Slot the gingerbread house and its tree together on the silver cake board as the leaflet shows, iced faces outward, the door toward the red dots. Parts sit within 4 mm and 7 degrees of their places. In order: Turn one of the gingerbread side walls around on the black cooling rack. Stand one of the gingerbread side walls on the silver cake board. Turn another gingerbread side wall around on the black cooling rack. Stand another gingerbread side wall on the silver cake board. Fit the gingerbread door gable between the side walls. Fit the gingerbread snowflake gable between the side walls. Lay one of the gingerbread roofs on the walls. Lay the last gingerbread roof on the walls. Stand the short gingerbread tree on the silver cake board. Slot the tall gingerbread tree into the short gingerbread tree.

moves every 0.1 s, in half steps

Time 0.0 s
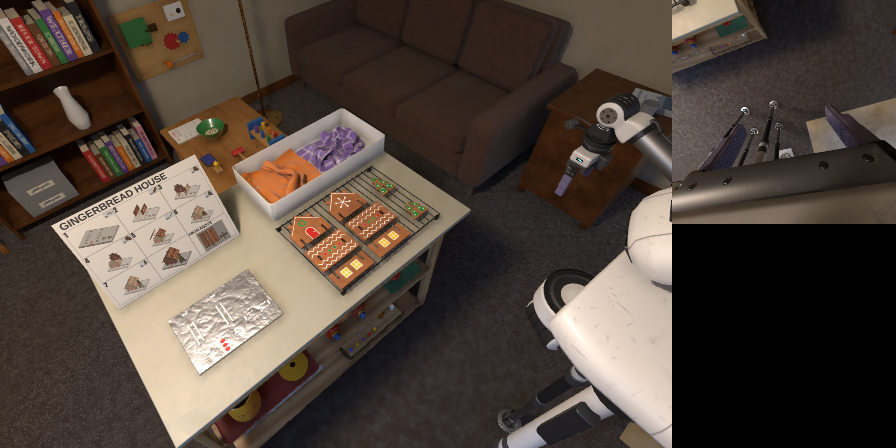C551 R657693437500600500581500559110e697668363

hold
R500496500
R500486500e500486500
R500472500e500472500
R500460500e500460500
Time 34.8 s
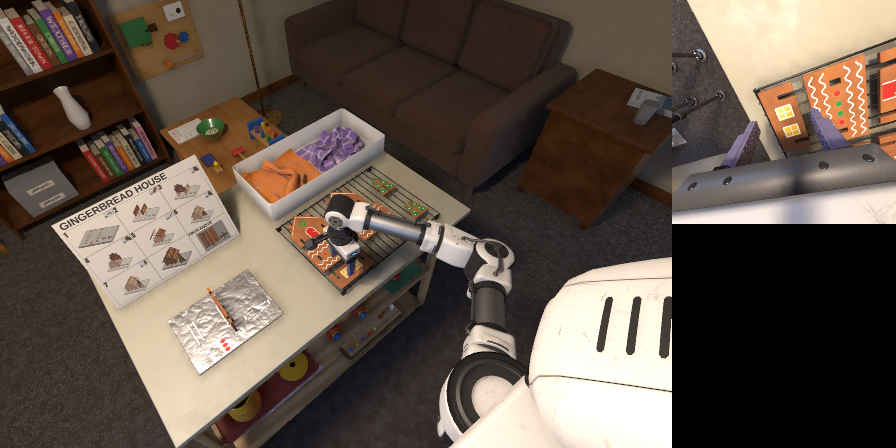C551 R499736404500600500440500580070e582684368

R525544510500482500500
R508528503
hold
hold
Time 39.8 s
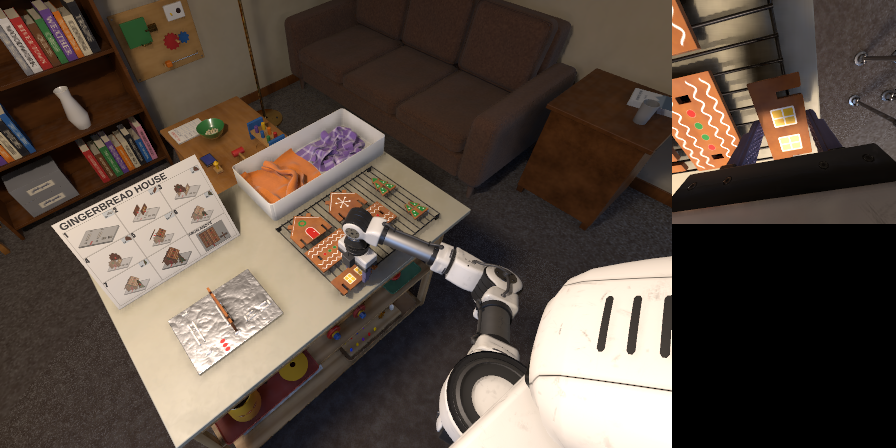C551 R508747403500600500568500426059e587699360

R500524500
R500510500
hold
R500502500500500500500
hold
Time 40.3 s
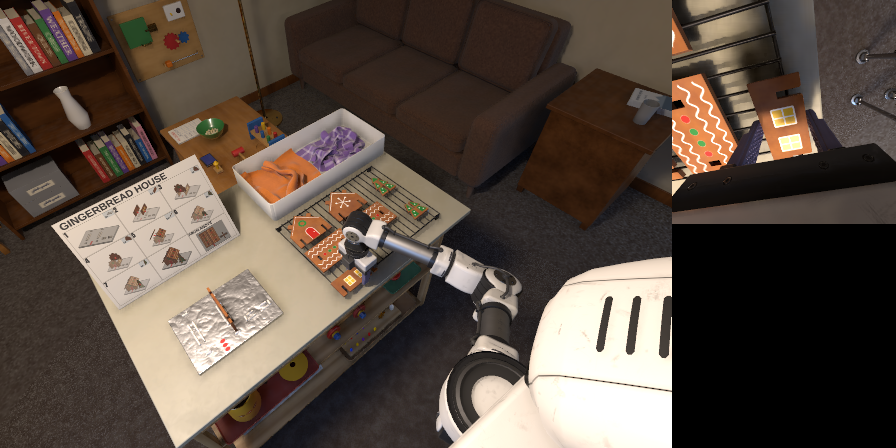C551 R508750403500600500566500425059e587700359

hold
R500502500500500500508
hold
hold
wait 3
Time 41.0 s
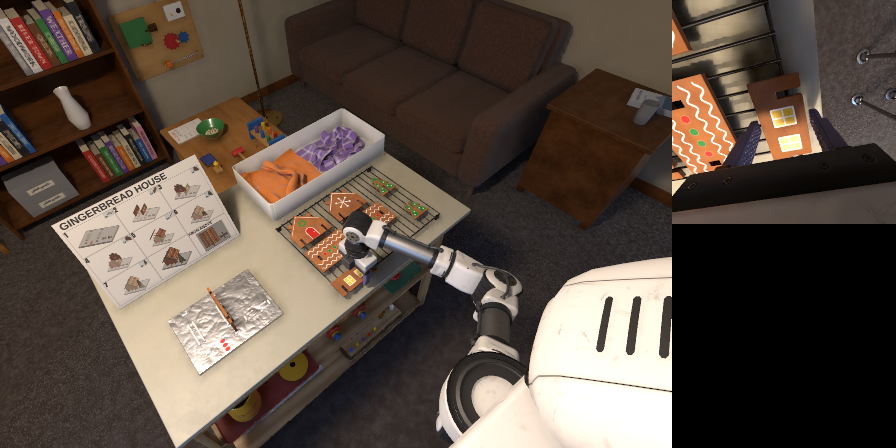C551 R508750403500600501566501425067e587700359

R500482500502500504500
R498462501508500507500
R497454504523500520500
R495460504537500531500e560522454
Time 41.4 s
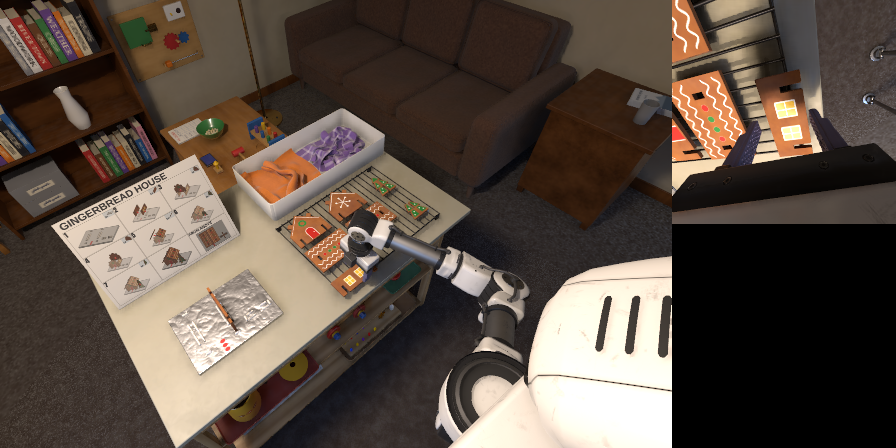C551 R508743404491599511565514426067e591701357

R496468502543500539500e571540431
R496472497542500538500e561552423
R498482496527500525500e522566434
R497490499e482572458
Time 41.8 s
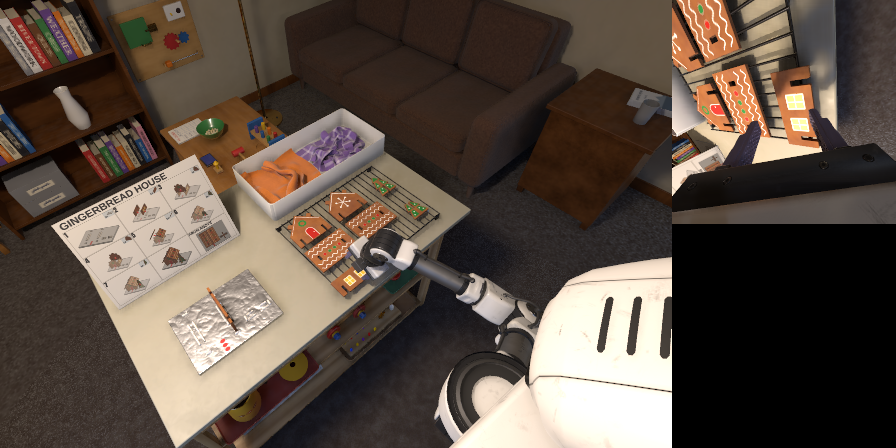C551 R508738404471589534559545433067e602710344

Re457574470
Re450570473
Re447566472
Re445562473
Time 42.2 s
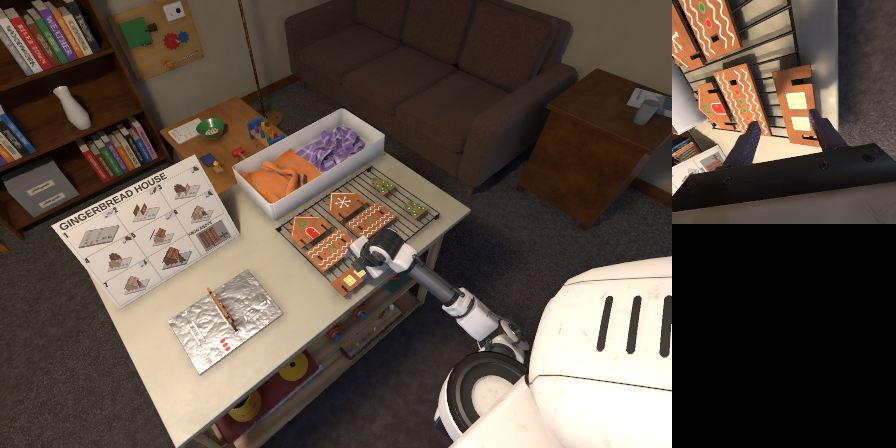C551 R507738404470590533559545433067e592725338

Re443556474
Re443550474
Re443546474
Re441540475
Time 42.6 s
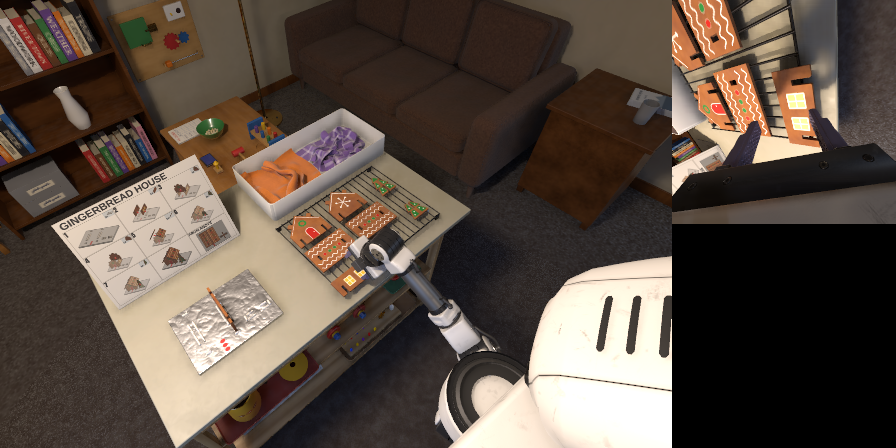C551 R507738404470590533559544433067e581735333

Re442536476
Re445532477
Re449528480
R502500499503500501516e454524478
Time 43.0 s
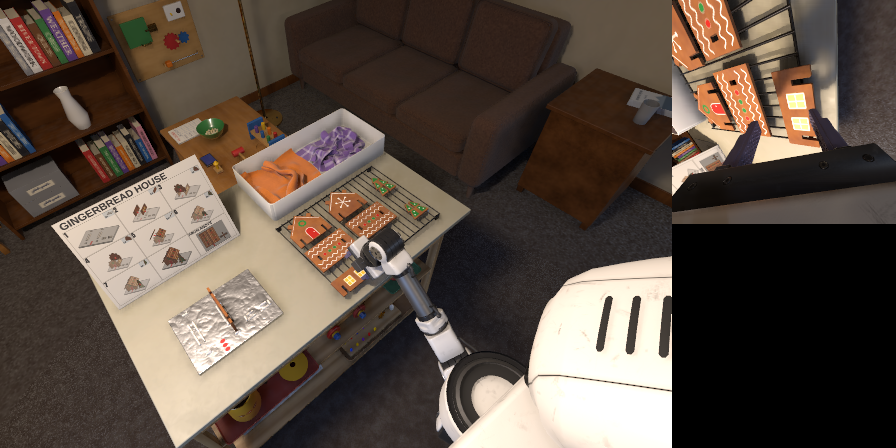C551 R507738404470590533559544433067e569741328

R501494493516500515500e469534444
R500484487532500529500e469550397
R504480480542502538500e443560357
R507482477545500539500
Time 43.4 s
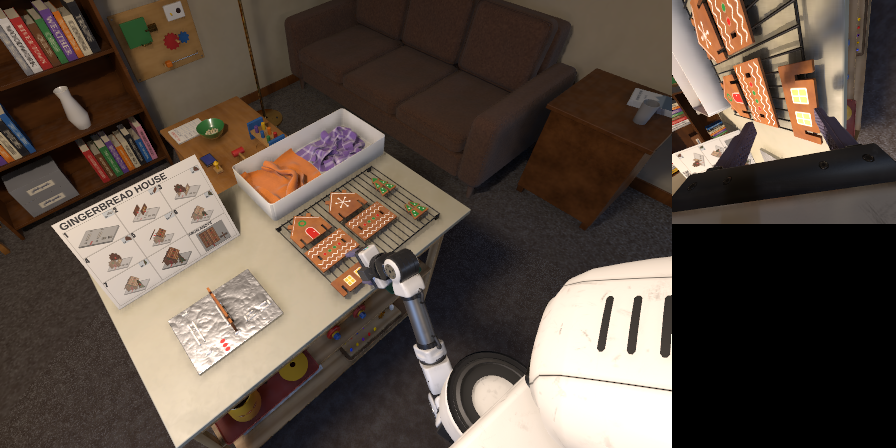C551 R508736401457576548550565442081e561750311

R510494475544500537500
R513510476538502533500
R512526483525502519500
R505536491511502508500
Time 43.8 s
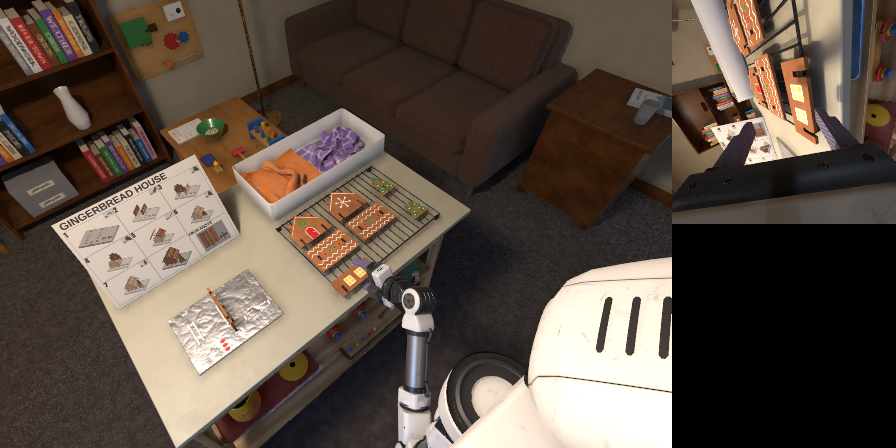C551 R510737397443551565533586462083e537754281

R501528497
hold
hold
hold
hold
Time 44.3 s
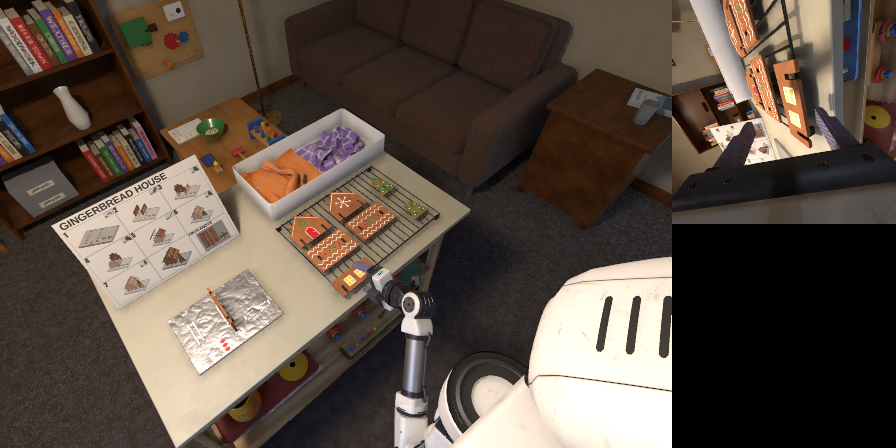C551 R510741396443550566532587462083e534753278

R494504510
R487510519
R482512524
R483512519
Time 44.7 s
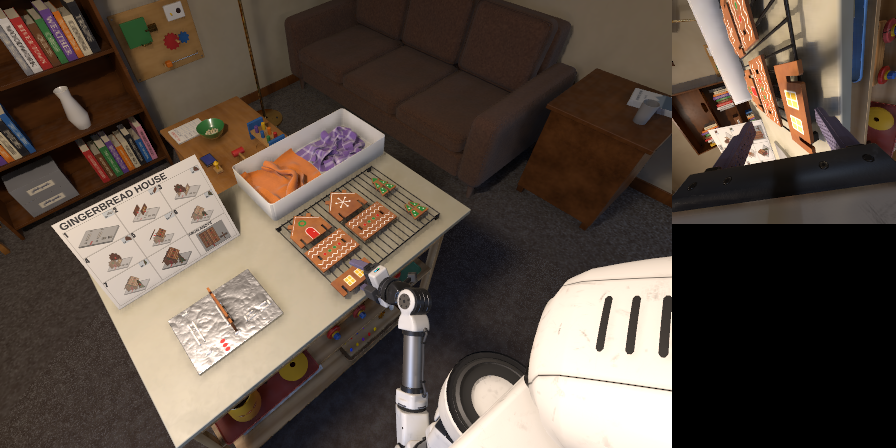C551 R508742399443550565533587462083e536753280

R484508517
R486508513
R493504508
R497502504
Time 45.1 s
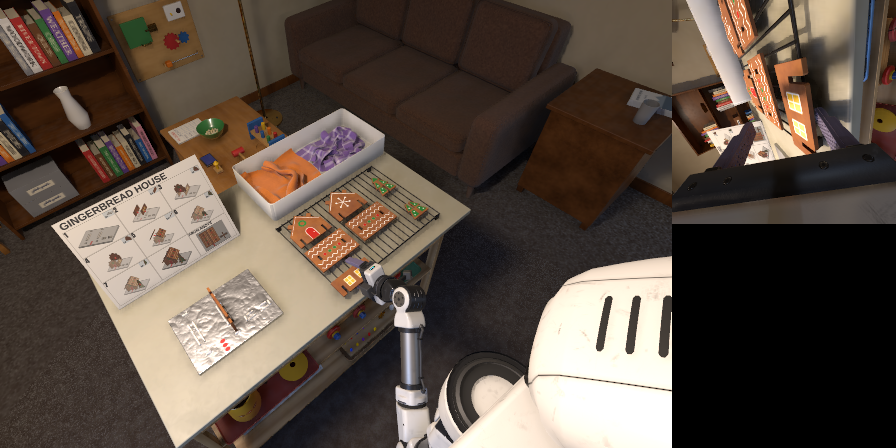C551 R506744402443550565533587462083e538754282

hold
R500500500500498500460
R500500500499498498460
R500500500499500498460
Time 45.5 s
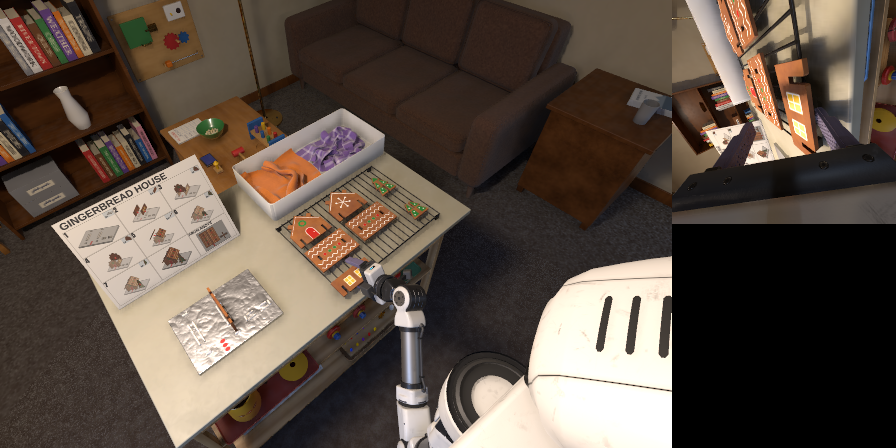C551 R506744402443550565533587462083e539754283

R500500500
R500500500501500502460
R500500500501500502460
R500500500500500500468
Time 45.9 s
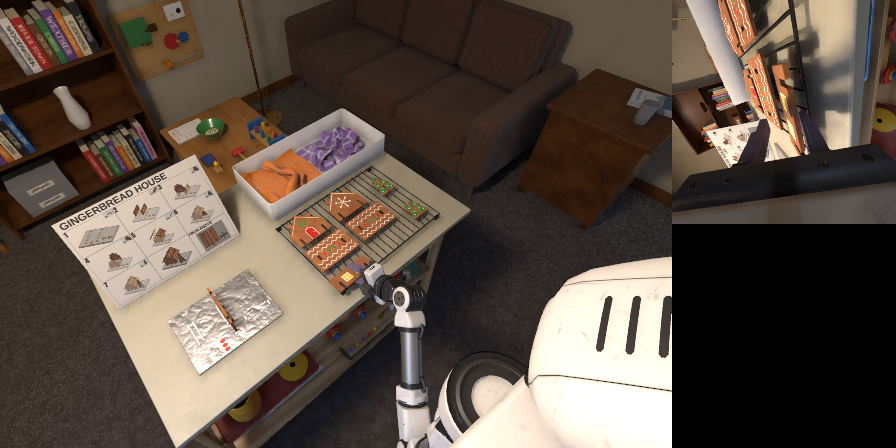C551 R505744402443550565533587462034e538754283

hold
hold
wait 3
R500500500500500500492
hold
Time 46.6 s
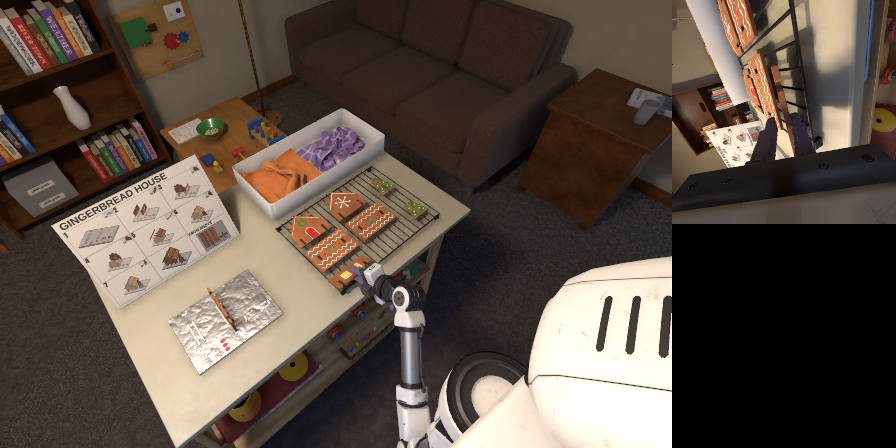C551 R505744402443550565533586462020e539754283

hold
hold
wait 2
R500500500500500500495
hold
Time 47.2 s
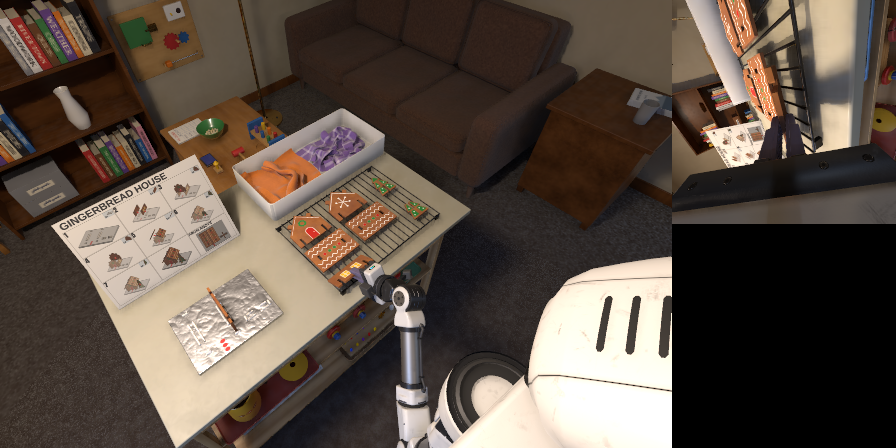C551 R505744402443550565533586462007e539754283

hold
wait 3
R500484500
R500468500
R501460502
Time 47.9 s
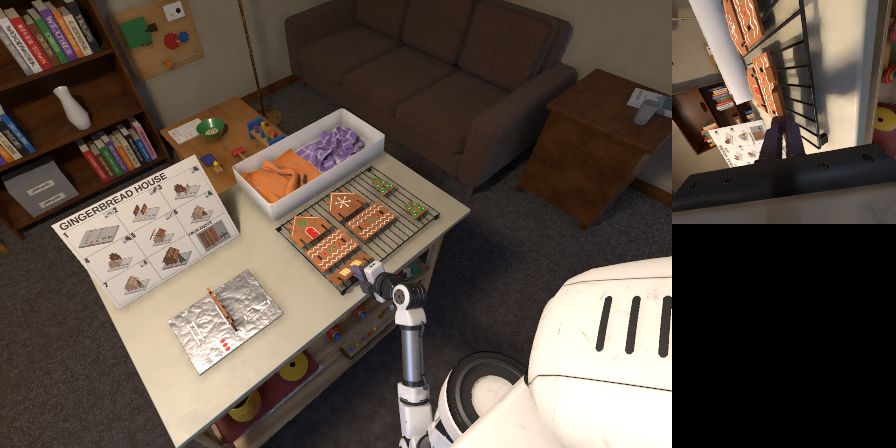C551 R505740402443550565533586462006e540754284

R500468500
R500480500
hold
hold
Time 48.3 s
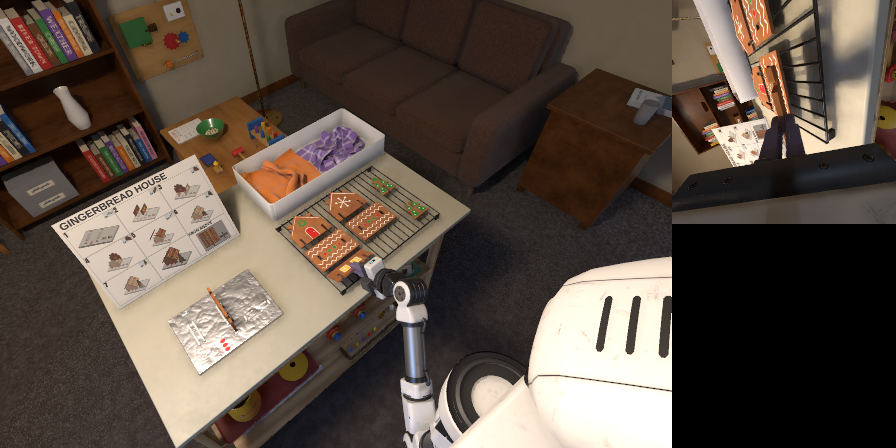C551 R505736402443550565533586462006e543754287

hold
R485496496496486495500
R469490490490470489500
R448480485484454481500
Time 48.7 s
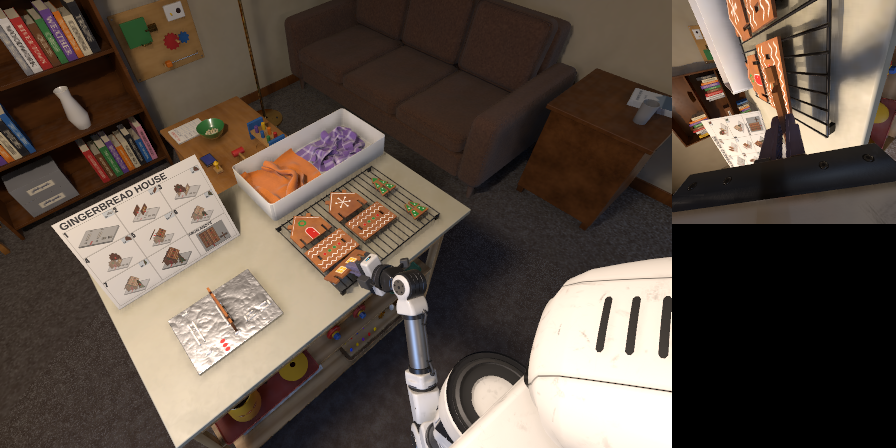C551 R501735401438556555542583464006e548754293

R432474477482446475500
R416468467483444473500
R403464459485444474500e558432656
R399462455489448472500e526422649
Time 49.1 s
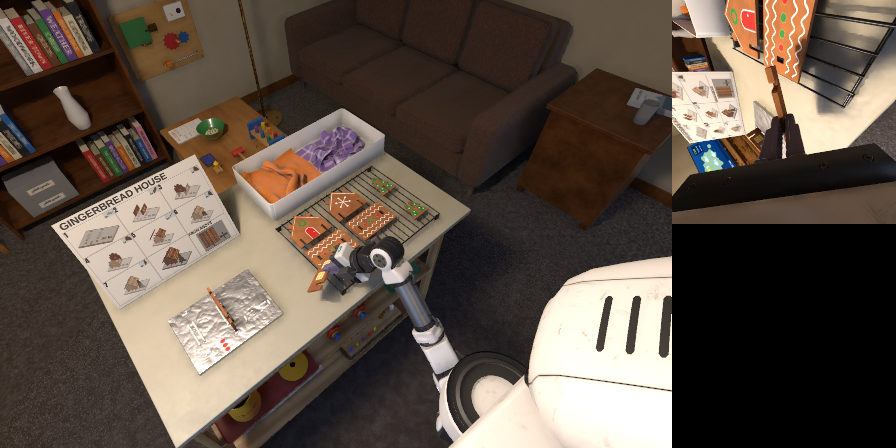C551 R484729395435572523568569476006e565745322

R399464455492452473500e495418635
R400466452494456474500e467422617
R400468452498460477500e449422602
R399470450500462476500e434424589
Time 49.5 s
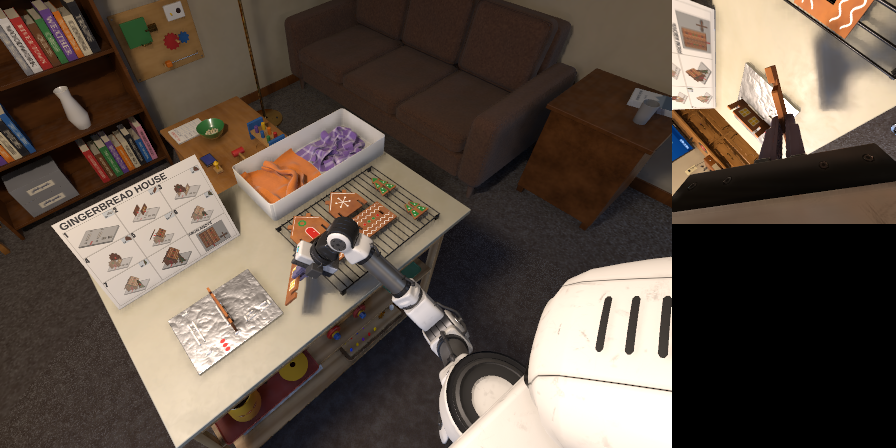C551 R464722385446584503584554497006e561729347

R398474453500464478500e421422575
R400480457500466478500e410424562
R399484459503466479500e403424548
R401488459505468478500e405414543
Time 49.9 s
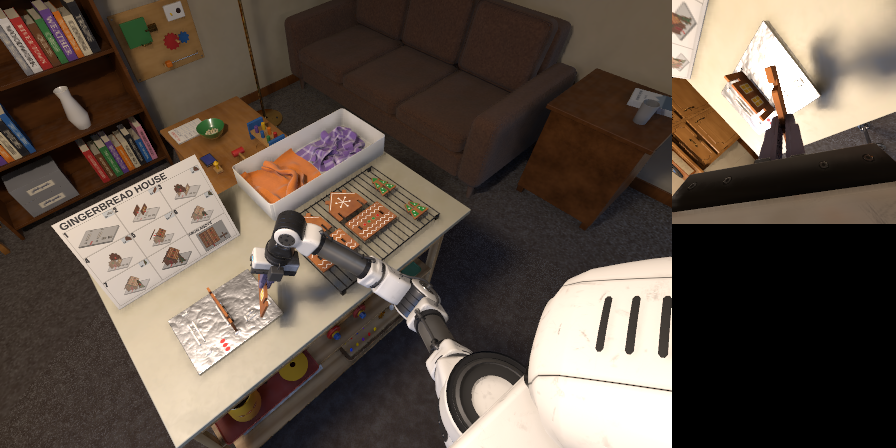C551 R444718377462592492590539519006e543713361

R400492457506468480500e406406536
R399498459508470479500e396414518
R395504461509470478500e382426498
R393516462510472480500e378436480
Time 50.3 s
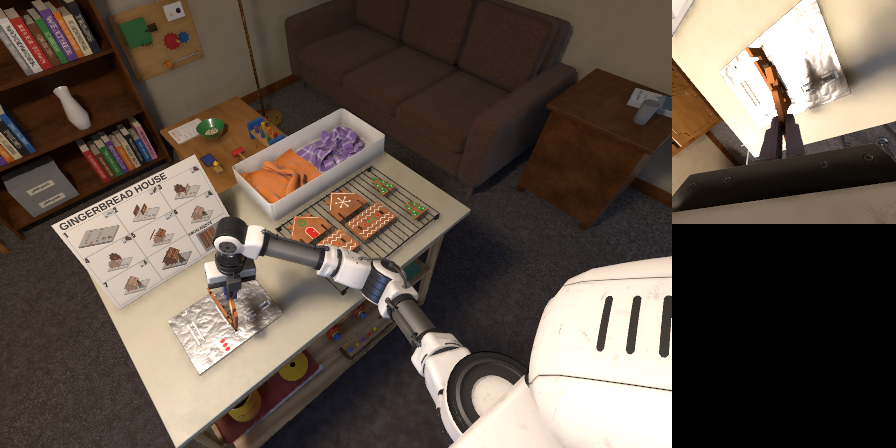C551 R423718368479597490589523540006e522696365

R397526465510472480500
R401540467512474479500
R403550473515474480500
R412562478514476482500
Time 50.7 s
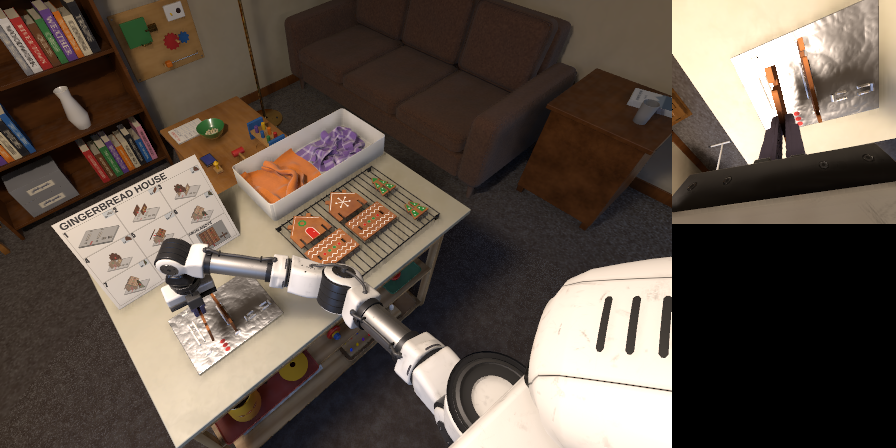C551 R403726362495600496582507557006e497685355

R426568484513478485500
R452564492509486491500
R475552499507494497500
R493532503
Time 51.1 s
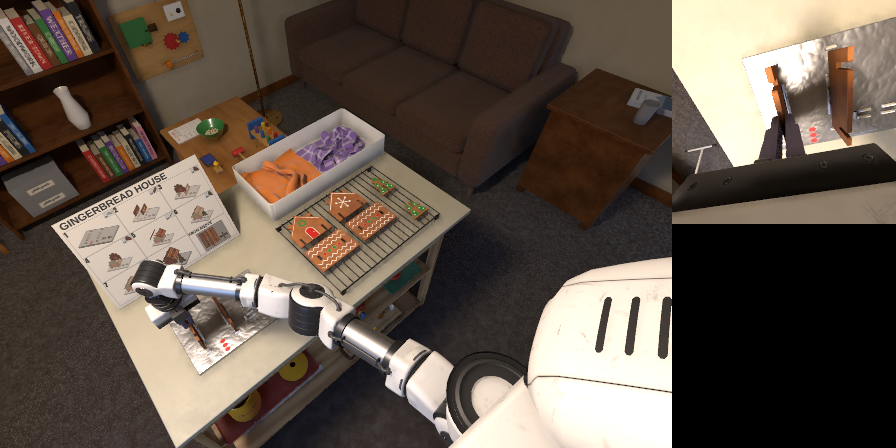C551 R394738360501600501577499564006e482682342

hold
R501502502
hold
hold
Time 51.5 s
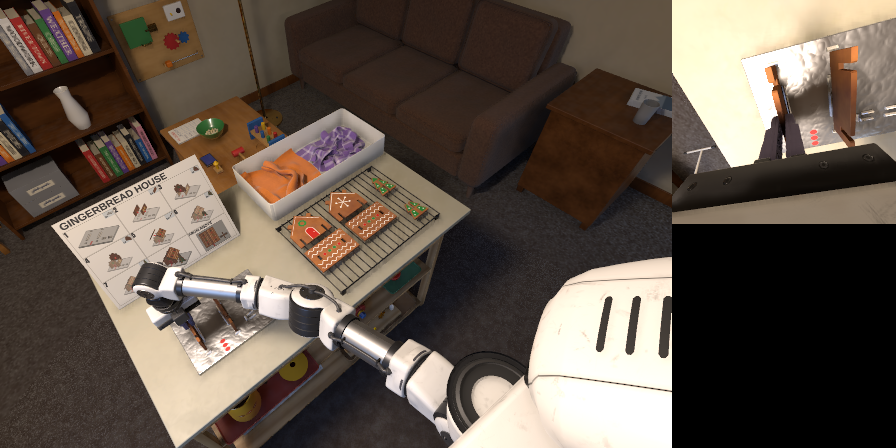C551 R394738360501600501577499564006e482682342

hold
R500502500498500501500
R502506499
R503508501496500502500
R503508501
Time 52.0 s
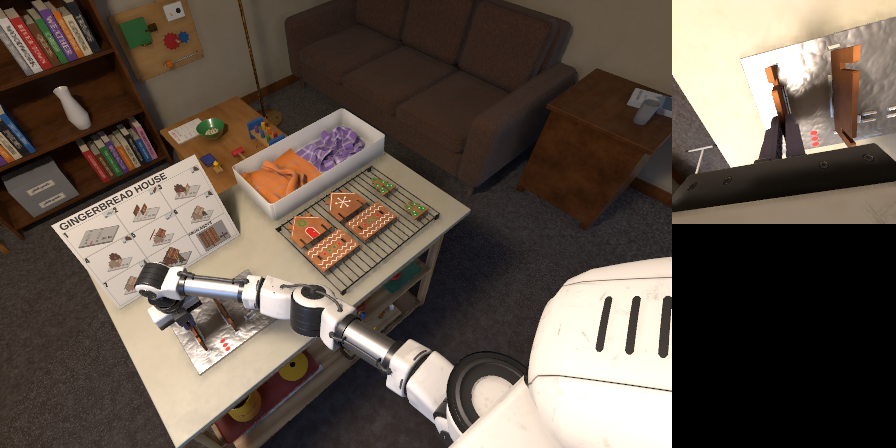C551 R394739360500600500577500564006e483683342

R503506501
R502506499
R500508500
R500508500
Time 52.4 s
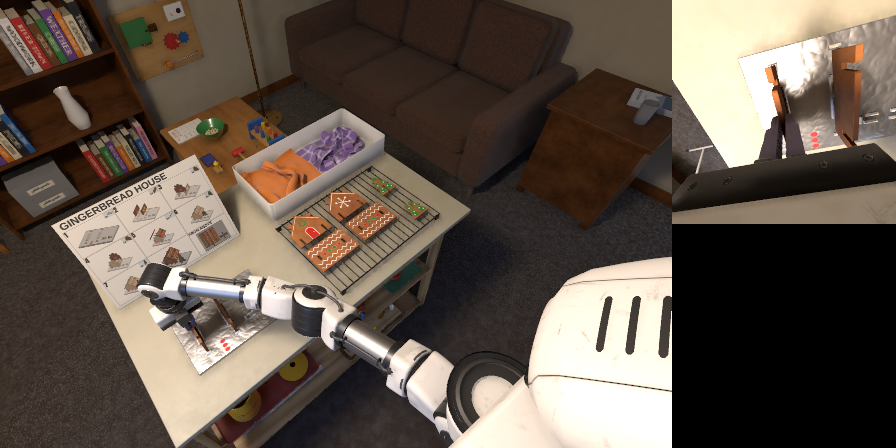C551 R395741360500600499577501564006e483684342

R500508500
hold
hold
R500502500500500500513
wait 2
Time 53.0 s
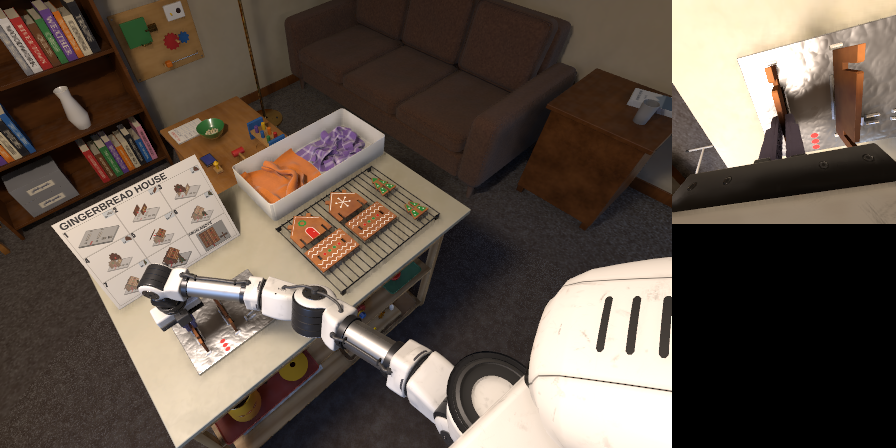C551 R395741360500600499577501564006e483685342

hold
hold
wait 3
R500476500
R500448500e501472511
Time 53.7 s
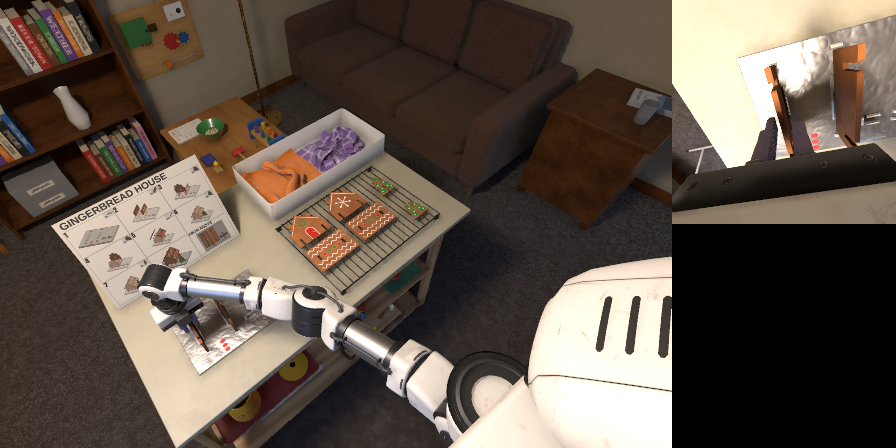C551 R395741360500600499577500564019e483684342

R498416501
R499402503
R498390501
R498386501
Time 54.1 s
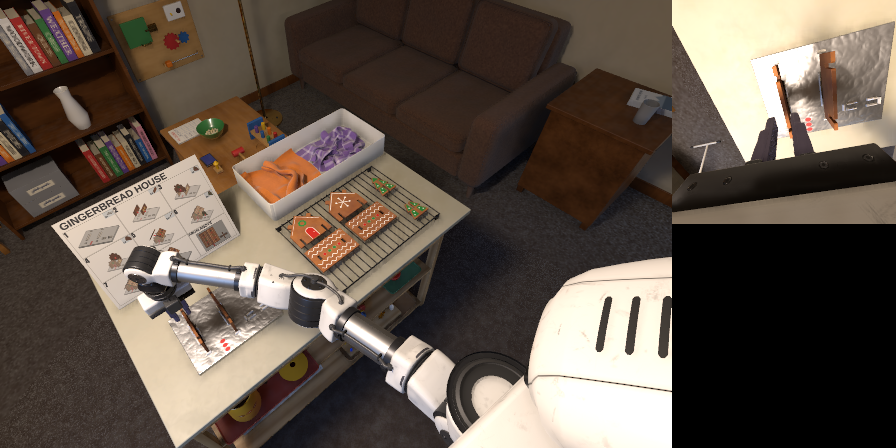C551 R394725361500600499577501564019e482675344

R500382500
R502382499
R502386499e487426486
R501394502
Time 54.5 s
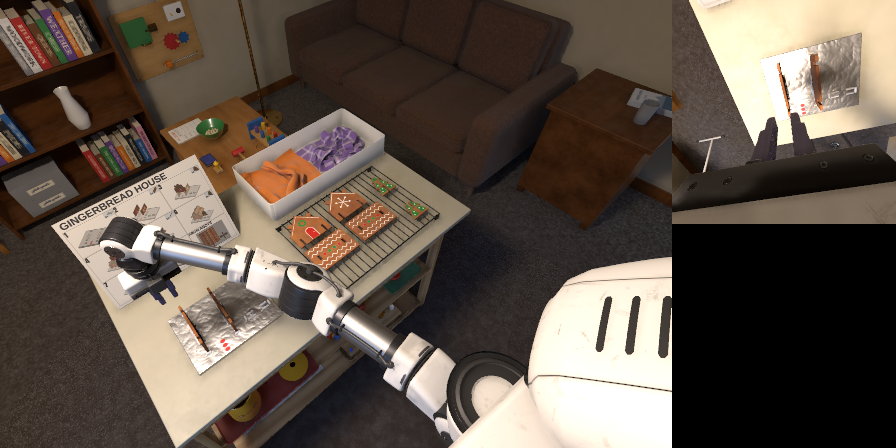C551 R394698360500600499577501564019e480662342

R499414503
R500440500
R500470500
R500490500
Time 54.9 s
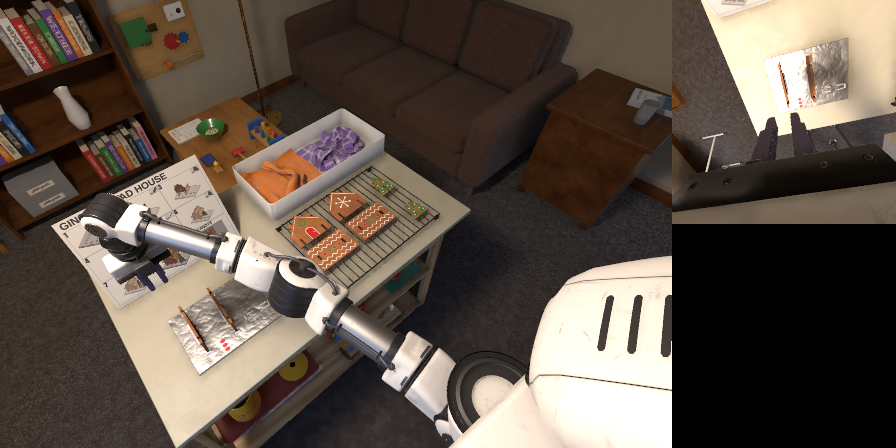C551 R394685361500600499577501564019e478653338

hold
hold
R500500500 B503500500
B512500500
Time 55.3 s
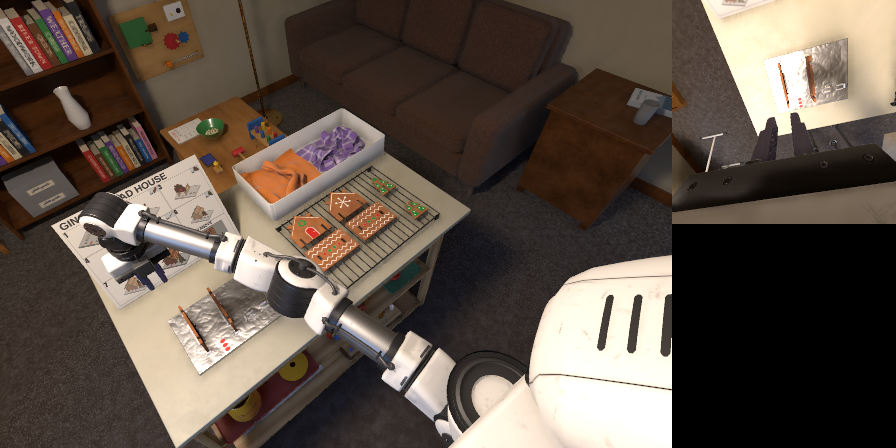C551 R394685361500600499577501564019e478652338

B526499500
B540498500
B552498499
B560498499
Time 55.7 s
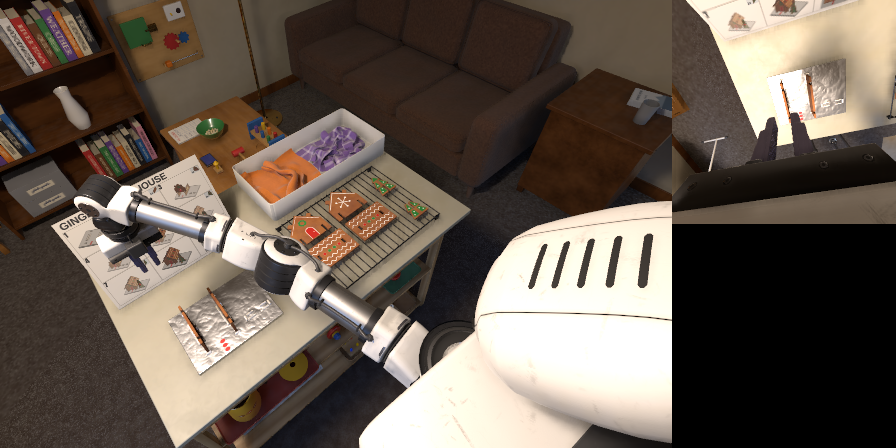C551 R385685375500600499577501563019e470652350

B565497499
B567497500
B566497500
B562498500
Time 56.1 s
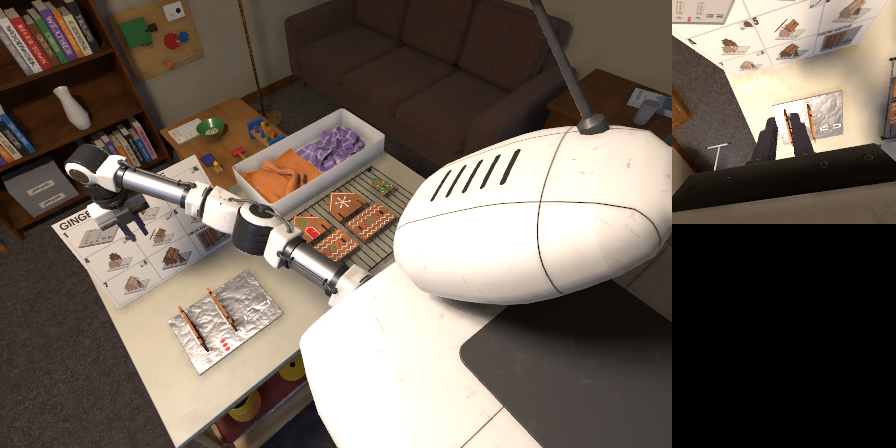C551 R370685398500600499577501563019e456652372

B554498499
B544498499
B531498500
B518499500
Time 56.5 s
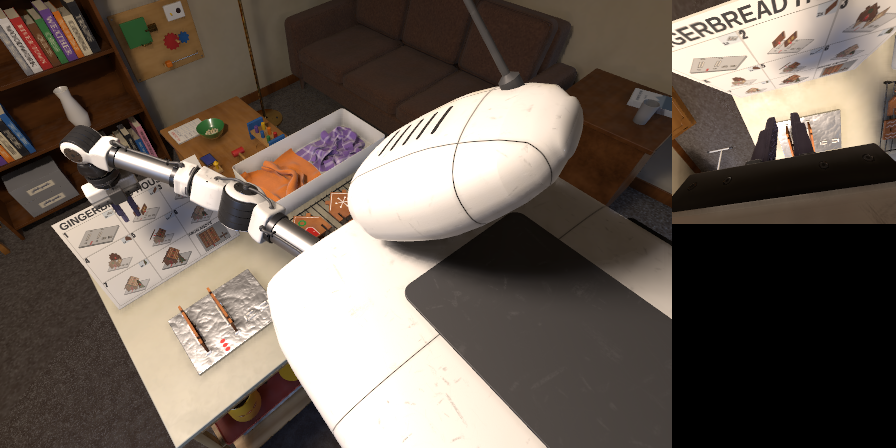C551 R362685412500600499577501563019e445652388

hold
hold
hold
hold
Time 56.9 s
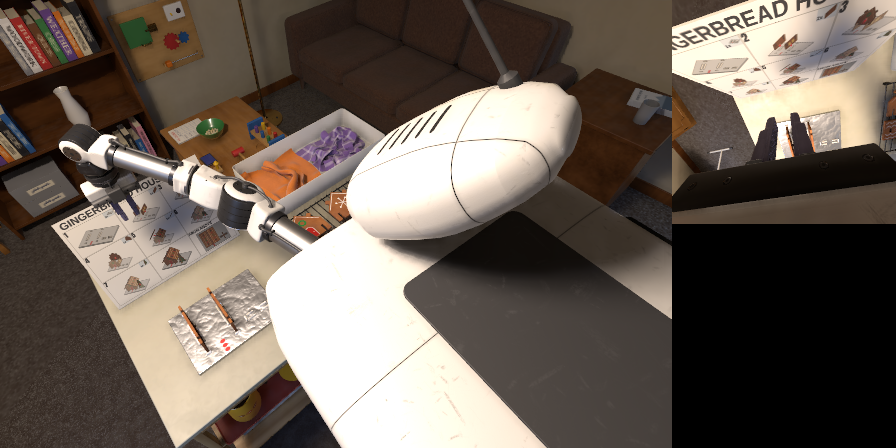C551 R361685412500600499577501563019e445652390

hold
hold
hold
R521494499500500500540
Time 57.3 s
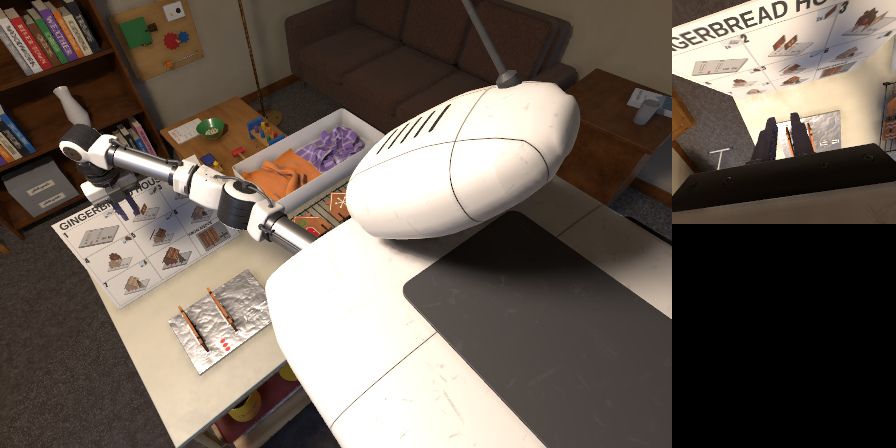C551 R361685412500600499577501563019e445652390

R545488501500500500540e550522563
R568484503500500500540e572516581
R576482502500498500540e579502578
R572488503500498500540e574494567
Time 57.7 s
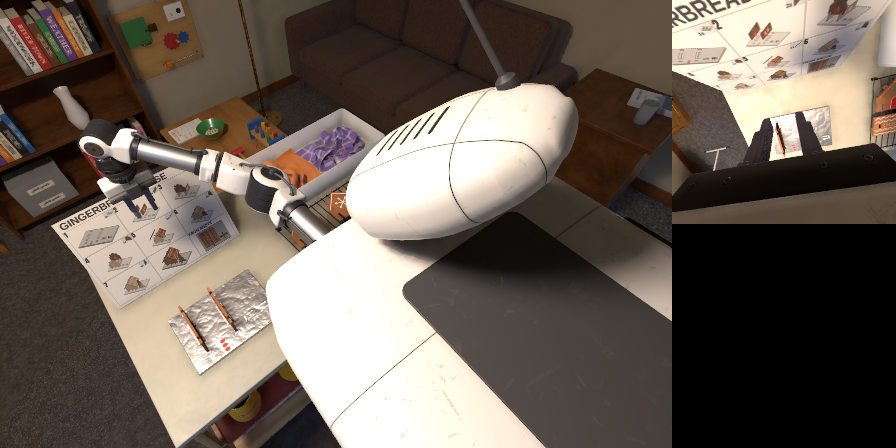C551 R374682413499600500577500564039e457655404

R568492508497500499540e570488555
R578500516497500499540e584480555
R595502524499498498540e605468559
R608506531500498500530e620456556
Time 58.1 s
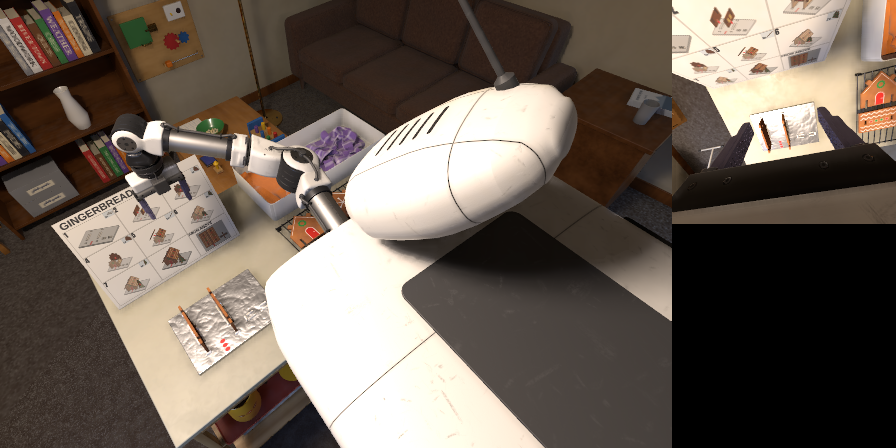C551 R391681416500600500577500564097e474652415

R609514535e626454547
R607528540e617478537
R603534544e608504531
R596544548e596524525
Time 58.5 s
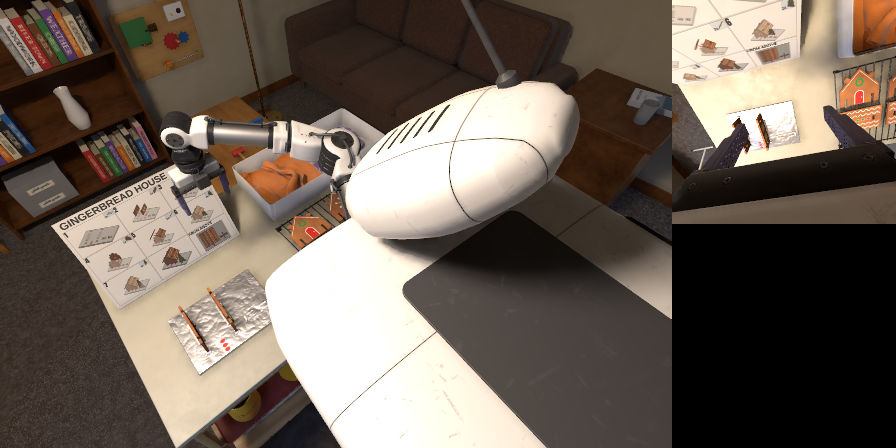C551 R409686423499600500577500564105e498647423

R591550548499498498500e591530519
R585560548e584536513
R582562552e579536509
R577568550e573538505
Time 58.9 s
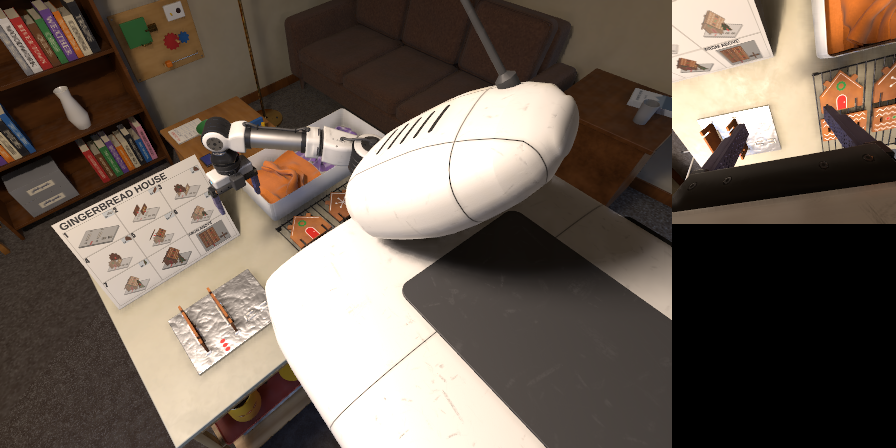C551 R429699434500600500576500565105e516654426

R572570550e573538501
R570572549e565540498
R569574552e562540495
R568578550
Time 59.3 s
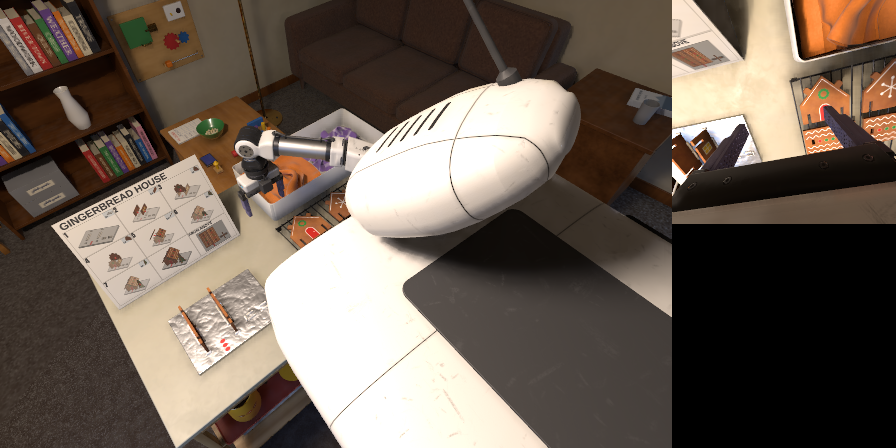C551 R443713444500600500576500565105e530662426

R565580549500498500500
R561584549
R556584549e539536488
R552584544e534544488
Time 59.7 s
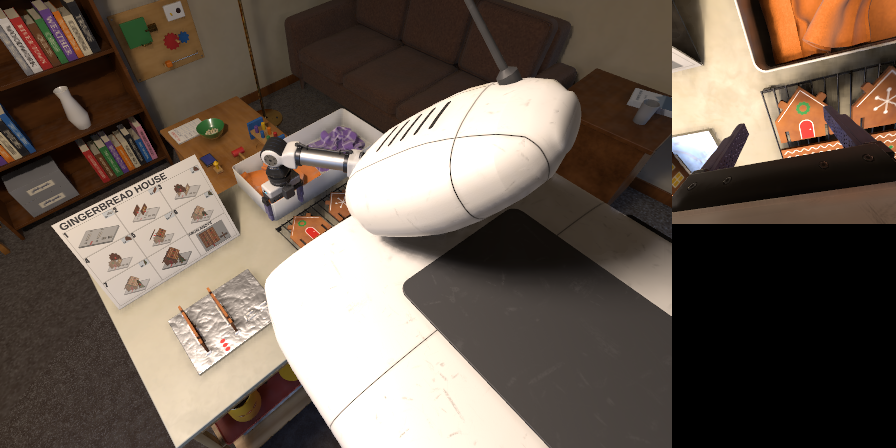C551 R454728453500600499575501566105e539671424

R547580538e527550487
R531568523
R517548512
R505528502
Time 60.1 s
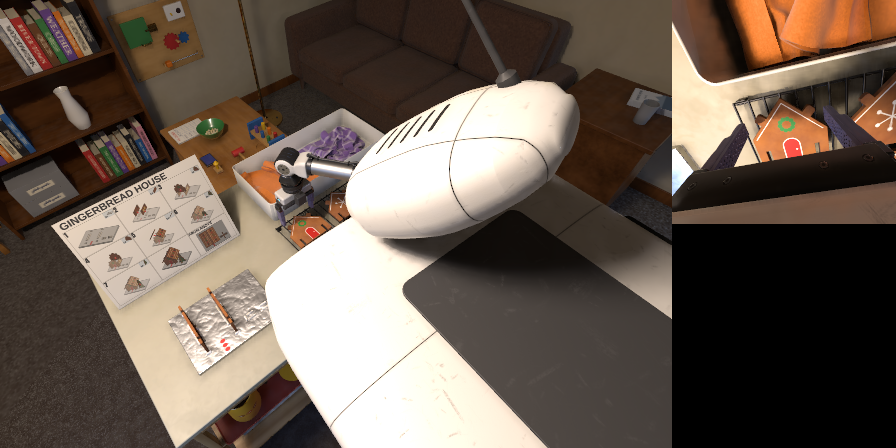C551 R461743458500600499575500566105e543679422

R502512499
hold
hold
hold
R502512499
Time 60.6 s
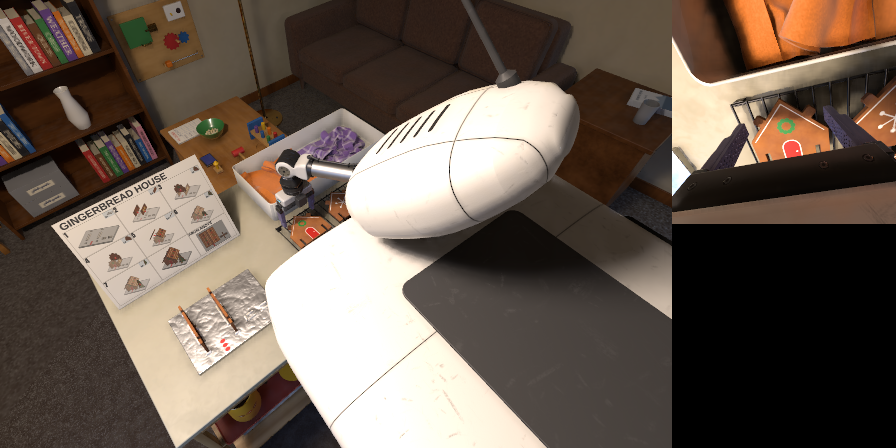C551 R461744458500600500575500566105e543680421

R503526496
R503534496
R501528497
R502518499
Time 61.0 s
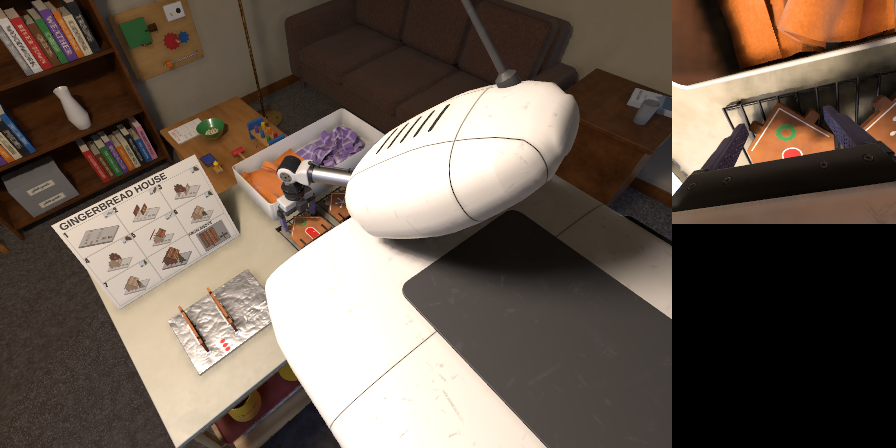C551 R461749457500600500575500566105e543683421

R500506500
hold
R500498500500500500489
R500500500
hold
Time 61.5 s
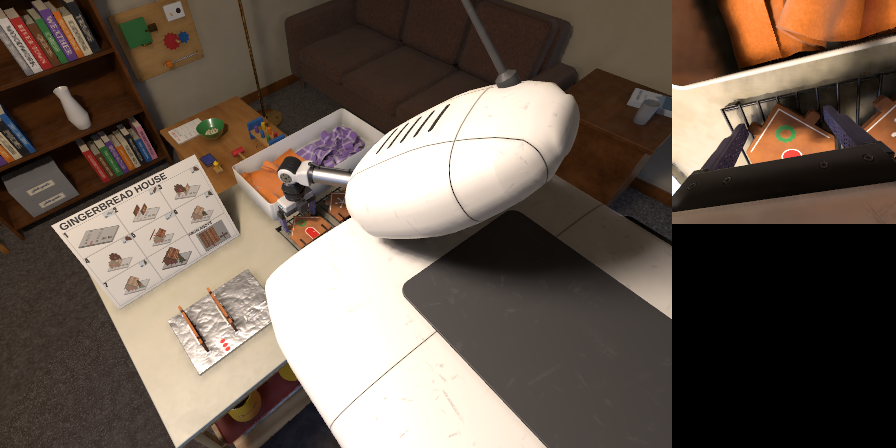C551 R461750458500600500575500566100e544683421

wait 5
R500500500500500500496
R500496500499500498509
R503480496492500493500
R506464495485500487500e476470514
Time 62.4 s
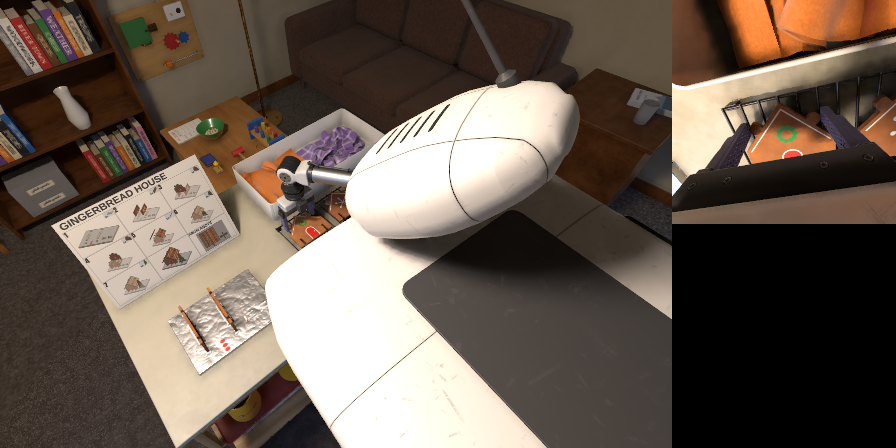C551 R462749457502600498575500566097e543683421

R509456491480500481500
R508458489474500477500
R508464489470500474500
R510470489470500474509e439466516
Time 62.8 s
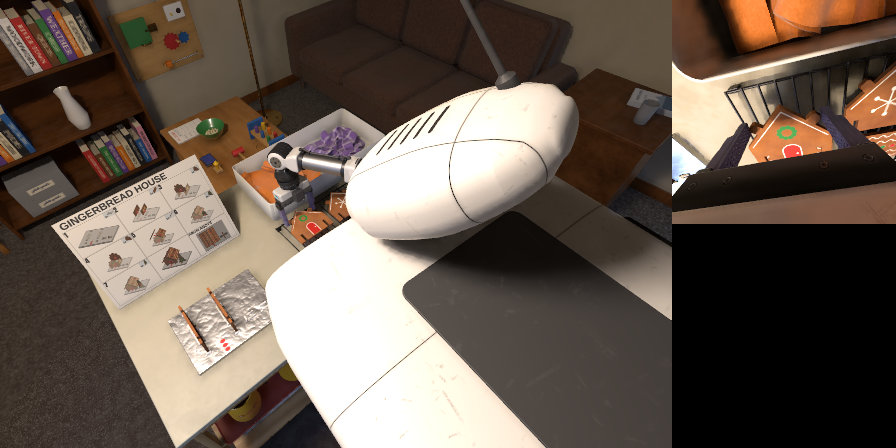C551 R463740455516597481575500566097e534677424

R509476487475500476500e444458513
R506478490480500481500e451458510
R504488494488500488509e469476504
R502496499
